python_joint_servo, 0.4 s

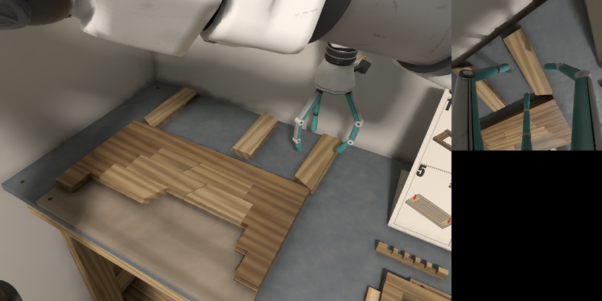R joints 45 67 -57 75 -104 77 -2, 500 -489 67, 0 0 -100, -99 -11 0, 88, tips 0 -50 199, 44 25 200, -44 25 200. Torso joints 492. Base. Camera -146 -335 563, 76 7 -65, 12 -99 3
arm.servo_j([0.787, 1.169, -0.994, 1.307, -1.808, 1.340, -0.034])
arm.gripper.move(0.088)
arm.move_thumb(0.000, -0.050, 0.199)
arm.move_index(0.044, 0.025, 0.200)
arm.move_middle(-0.044, 0.025, 0.200)
torso.move(0.492)
base.move(0.000, 0.000, 0.000)

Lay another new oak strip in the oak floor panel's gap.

arm.servo_j([0.738, 1.123, -1.007, 1.233, -1.823, 1.263, -0.027])
arm.move_thumb(0.000, -0.051, 0.200)
